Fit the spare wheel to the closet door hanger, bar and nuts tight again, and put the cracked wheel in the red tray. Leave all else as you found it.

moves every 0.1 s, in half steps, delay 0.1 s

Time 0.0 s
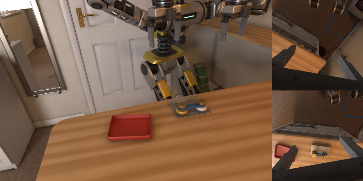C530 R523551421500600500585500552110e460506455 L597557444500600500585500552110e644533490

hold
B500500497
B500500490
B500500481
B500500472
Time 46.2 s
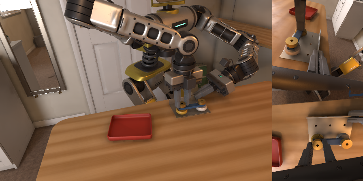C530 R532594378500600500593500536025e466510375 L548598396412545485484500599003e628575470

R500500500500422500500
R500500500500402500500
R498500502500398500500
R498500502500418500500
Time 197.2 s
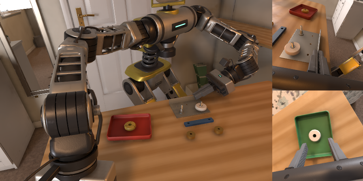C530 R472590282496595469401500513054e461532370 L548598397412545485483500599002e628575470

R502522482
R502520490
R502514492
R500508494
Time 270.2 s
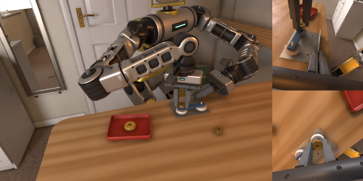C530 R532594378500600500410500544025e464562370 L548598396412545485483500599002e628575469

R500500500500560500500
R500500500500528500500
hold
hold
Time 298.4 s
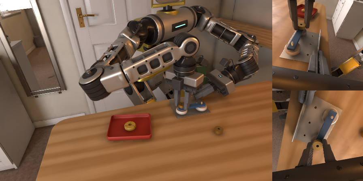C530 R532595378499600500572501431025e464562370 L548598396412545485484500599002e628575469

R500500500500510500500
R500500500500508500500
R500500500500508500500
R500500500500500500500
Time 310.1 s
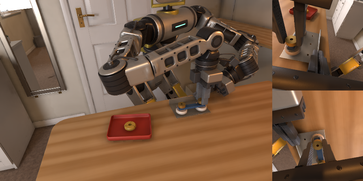C530 R550593381500600500522500402025e482554363 L548598396412545485483500599003e628575469

R500502500500510500500
R500502500500520500500
R500502500500530500500
R500502500500534500500
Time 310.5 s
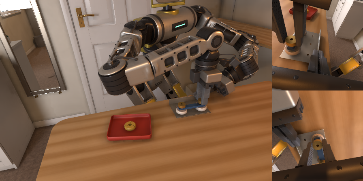C530 R550593381500600500514500401025e482554363 L548598396412545485483500599003e628575469

R500502500500536500500
R500502500500536500500
R500502500500536500500
R500502500500536500500
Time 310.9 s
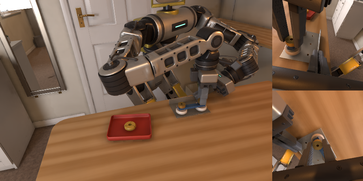C530 R550593381500600500487500401025e482555363 L548598396412545485483500599003e628575469

R500502502500536500500
R500502502500536500500
R500502502500536500500
R500502502500536500500
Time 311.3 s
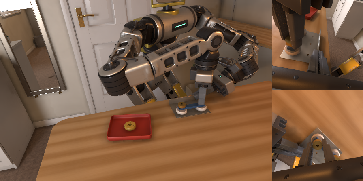C530 R550593381500600500460500408025e482555363 L548598396412545485483500599003e628575469

R500502502500534500500
R500502502500534500500
R500502502500536500500
R500502502500536500500
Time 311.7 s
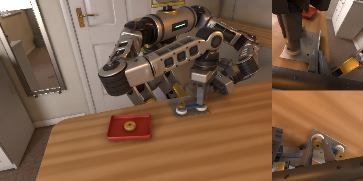C530 R550593381500600500437500422025e482555363 L548598396412545485484500599003e628575469

R500502502500536500500
R500502502500536500500
R500502502500536500500
R500502502502536500500
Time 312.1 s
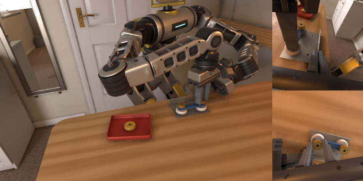C530 R550593381500600500418500443025e482555363 L548598396412545485484500599003e628575469

R500502502502534500500
R500502502500534500500
R502502502500536500500
R502502502502536500500
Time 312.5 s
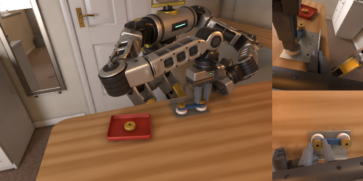C530 R549593381500600500406500467025e482556363 L548598396412545485484500599003e628575469

R502502502502536500500
R502502502500536500500
R502502502500536500500
R502502502502534500500
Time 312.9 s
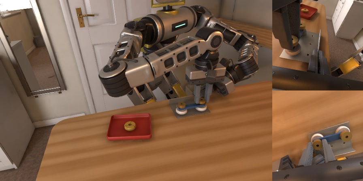C530 R549593381500600500400500498025e482556363 L548598397412545485483500599002e628575469

R502502502502534500500
R502502502500536500500
R502502502500536500500
R502502502502536500500
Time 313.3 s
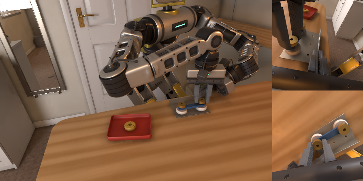C530 R549593381500600500402500521025e482556363 L548598397412545485483500599002e628575469

R502502502502536500500
R502502502502536500500
R502502502500536500500
R502502502500536500500
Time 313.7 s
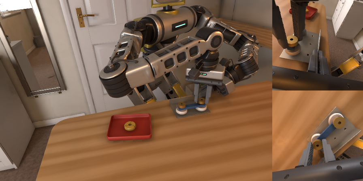C530 R549593381500600500412500547025e482557363 L548598397412545485483500599002e628575469

R502502502502534500500
R502502500502530500500
R502502500502524500500
R502502502500516500500
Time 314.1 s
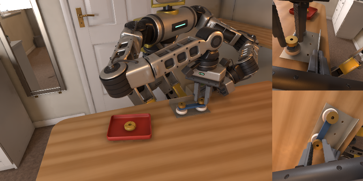C530 R549593381500600500428500570025e482557363 L548598396412545485483500599002e628575469

hold
hold
R500500500500500500500
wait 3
R500500500500500500514
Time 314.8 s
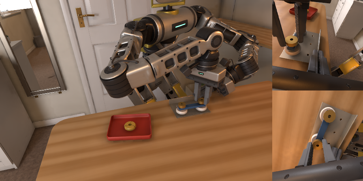C530 R550593381500600499432500573025e482557363 L548598396412545485483500599002e628575469

R500500500500500500510
hold
hold
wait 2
R500502500500494500500
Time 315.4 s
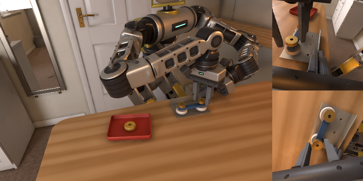C530 R549593381500600499432500573035e482557363 L548598396412545485483500599002e628575469

R500502500502486500500e494490498
R500502500502478500500
R500500500500466498500e496488500
R500500500500440498500
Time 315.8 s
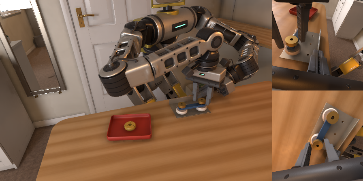C530 R550593381500600500423500564035e482556363 L548598396412545485483500599002e628575469

R500500500500414500500
R500500500500404500500
R500500500500404500500
R500500500500404500500
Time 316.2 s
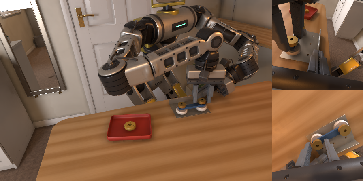C530 R549593381500600500400500504035e481555363 L548598396412545485483500599002e628575469

R502500500500402500500
R502500500500402498500
R500500500500402498500
R498500500500402500500
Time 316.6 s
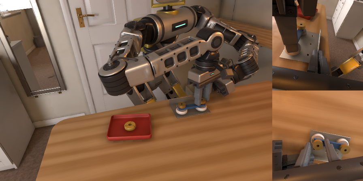C530 R550593381500600501424501435035e482555363 L548598396412545485483500599002e628575469

R500500500500404500500e496492498
R500500500500404498500
R500500500500406500500
R500500500500422500500
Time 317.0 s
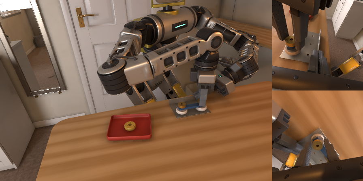C530 R550593381500600501488501401035e481554363 L548598396412545485483500599002e628575469

R500500500500446500500
R498500500500472500500
hold
hold
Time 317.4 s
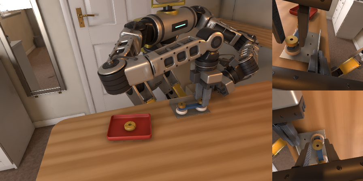C530 R550593381500600501522501402035e481554363 L548598396412545485483500599002e628575469

R500500500500500500500
hold
R500500500500500500465
hold
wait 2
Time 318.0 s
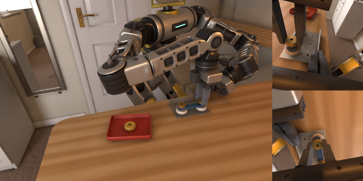C530 R549593381500600501522501403025e481554363 L548598396412545485483500599002e628575469

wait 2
R500500500500520500500
R500500500500546500500
R500500500500570500500
R500500500500588500500
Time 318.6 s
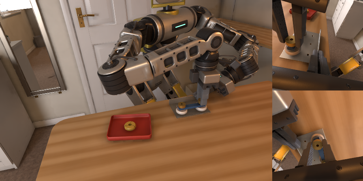C530 R549593381500600501499501400025e481554363 L548598396412545485483500599002e628575469

R500500500500596500500
R500500500500596500500
R500500500500596500500
R500500500500598500500e500494500
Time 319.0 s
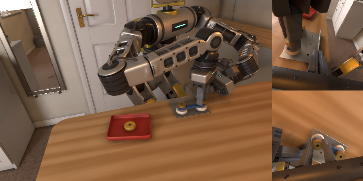C530 R550593381500600500433501426025e481555363 L548598396412545485483500599002e628575469

R500500500500598500500
R500500500500598500500
R500500500500598502500
R500500500500596502500
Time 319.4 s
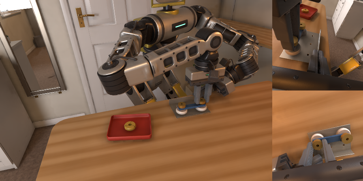C530 R550593381500600500400500492025e481554363 L548598396412545485484500599002e628575469

R500500500502596500500
R500500498502594500500
R500500500500578500500
R500500500500556502500
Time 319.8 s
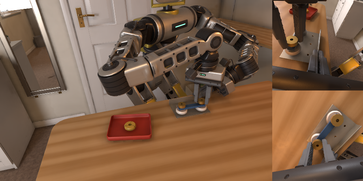C530 R550593381501600500423500564025e481555363 L548598396412545485484500599002e628575469

R500500500500530502500
hold
hold
R500500500500500500515
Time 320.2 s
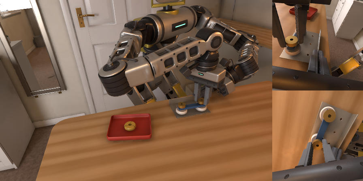C530 R550593381500600500432500574025e482555363 L548598396412545485483500599002e628575469

R500500500500500500510
hold
hold
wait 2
R500500500500494500500
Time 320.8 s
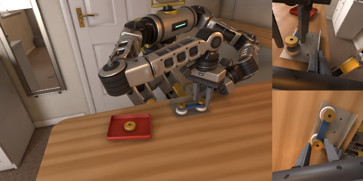C530 R550593381500600500432500574035e482555363 L548598396412545485483500599003e628575469

R500500500500486500500
R500500500500476500500
R500500500500464500500
R500500500500440500500
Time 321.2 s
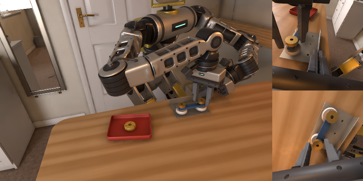C530 R550593381500600500425500566035e482555363 L548598396412545485483500599003e628575469

R500500500500416500500e500494500
R500500500500404500500
R500500500500402500500
R500500500500404500500
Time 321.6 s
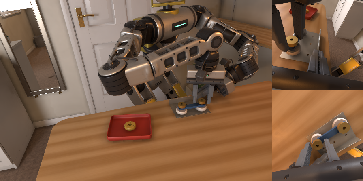C530 R550593381500600500401500514035e481555363 L548598396412545485483500599002e628575469

R500500500500404498500
R502500500500402498500
R500500500500402500500
R500500500500402500500
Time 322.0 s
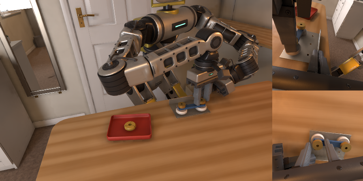C530 R550594381501600500418501443035e481555363 L548598396412545485483500599003e628575469

R500500500500404500500
R500500500500404500500
R500500500500406500500e498492498
R500500500500422500500
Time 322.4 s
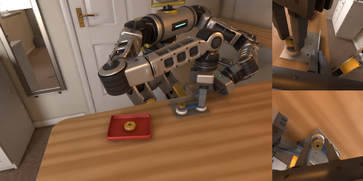C530 R550594381500600500479500402035e481555363 L548598396412545485483500599003e628575469

R500498500500446500500
R500498500500472500500
hold
hold
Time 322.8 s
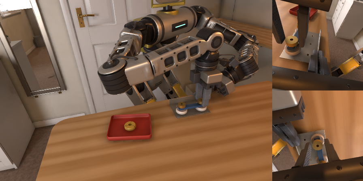C530 R550593381500600500522500402035e481554363 L548598396412545485483500599002e628575469

R500500500500500500465
hold
hold
hold
